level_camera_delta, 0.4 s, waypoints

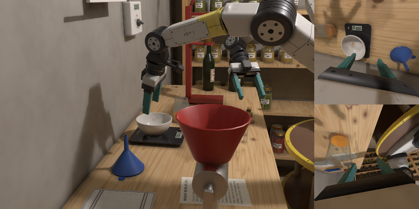R 344 346 1129, 8 62 -78, 99 1 11, 73. L -34 362 1101, -15 93 32, -40 24 -88, 77. Camera 548, -1 31 95, 100 3 0

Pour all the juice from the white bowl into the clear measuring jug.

R514468506499499499504 L501494496500500500500
